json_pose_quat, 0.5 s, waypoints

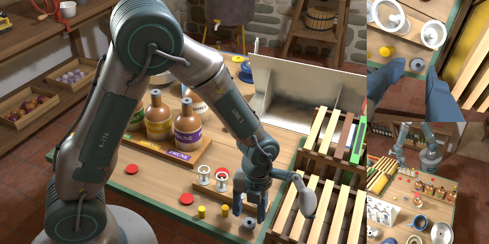R 161 -420 66, -4 -10 -99, -36 -93 11, 48. Base. Camera -410 -293 829, 79 9 -61, 8 -100 -4
{"arm": {"position": [0.161, -0.420, 0.066], "rotation": [0.052, 0.982, -0.182, -0.009], "gripper": 0.048}, "base": [0.000, 0.000, 0.000]}

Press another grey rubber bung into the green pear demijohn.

{"arm": {"position": [0.159, -0.417, 0.031], "rotation": [0.051, 0.982, -0.182, -0.010]}}
